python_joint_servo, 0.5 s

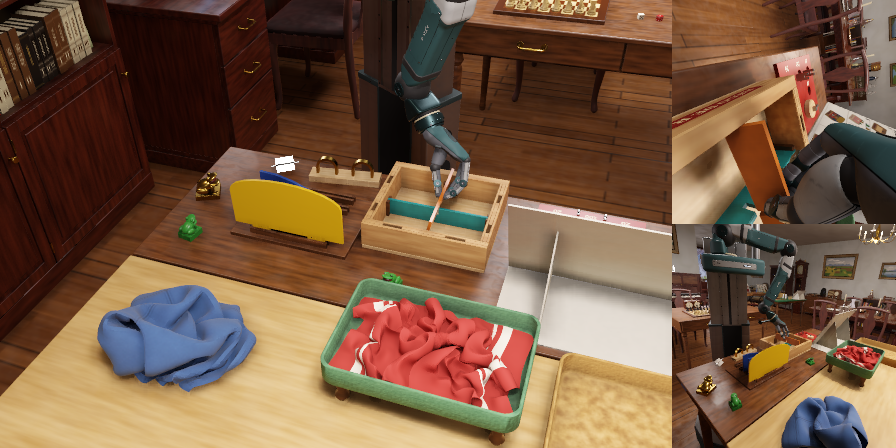R joints -84 90 117 -72 -53, 115 349 79, 51 25 -83, -55 83 -9, 1, tips 15 39 124, 20 54 125, 4 55 125. Torso joints 936. Base. Camera 1013 1204 972, -46 -64 -62, -79 61 -5
arm.servo_j([-1.465, 1.569, 2.043, -1.248, -0.916])
arm.gripper.move(0.001)
arm.move_thumb(0.015, 0.039, 0.124)
arm.move_index(0.020, 0.054, 0.125)
arm.move_middle(0.004, 0.055, 0.125)
torso.move(0.936)
base.move(0.000, 0.000, 0.000)

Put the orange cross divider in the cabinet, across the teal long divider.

arm.servo_j([-1.457, 1.583, 2.024, -1.224, -0.914])
arm.move_thumb(0.015, 0.058, 0.117)
arm.move_index(0.020, 0.041, 0.120)
arm.move_middle(0.004, 0.050, 0.123)
